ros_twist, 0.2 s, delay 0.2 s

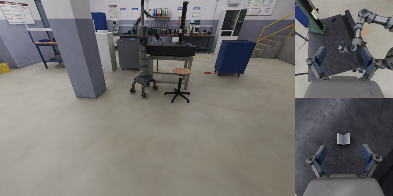R 518 -66 1070, 68 -19 -71, -27 -96 0, 96. L 425 95 1492, 23 -80 -56, -97 -20 -12, 96. Base. Camera -2042 -1620 1459, 68 51 -54, 60 -80 0

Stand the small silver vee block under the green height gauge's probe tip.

right_twist: {linear: {x: 0.056, y: -0.015, z: -0.066}, angular: {x: -0.05, y: -0.19, z: 0.00}}
right_gripper: {position: 0.079}
left_twist: {linear: {x: 0.000, y: 0.000, z: 0.000}, angular: {x: 0.00, y: 0.00, z: 0.00}}
left_gripper: {position: 0.096}
cmd_vel: {linear: {x: 0.000, y: 0.000}, angular: {z: 0.00}}
